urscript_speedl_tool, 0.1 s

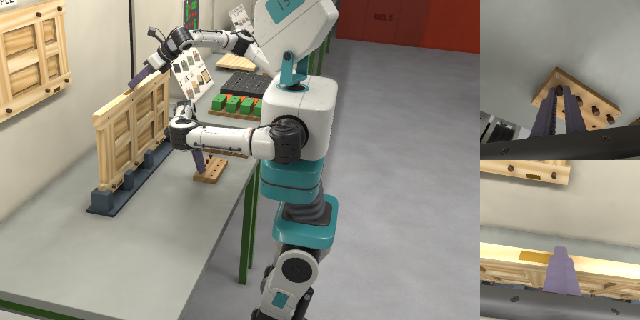R -346 572 1703, -69 70 16, 23 0 97, 0. L -97 892 1701, 23 96 13, -51 0 86, 13. Base. Camera 939, 3 45 89, 100 -6 0

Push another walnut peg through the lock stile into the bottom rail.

speedl(in_tool([0.000, 0.000, 0.000, 0.00, 0.00, 0.00]), a=5) # right
rq_move(255) # right
speedl(in_tool([-0.006, 0.000, -0.009, 0.00, 0.00, 0.00]), a=5) # left
rq_move(255) # left
set_base([0.000, 0.000, 0.00])
